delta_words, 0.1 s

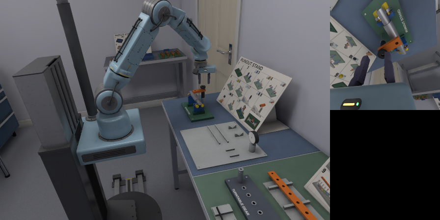R 161 427 1121, 0 100 0, -98 0 19, 37. Base. Camera 611, -4 46 89, 100 8 0

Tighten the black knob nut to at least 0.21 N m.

R right 2 up 2 ccw 17 B500500500
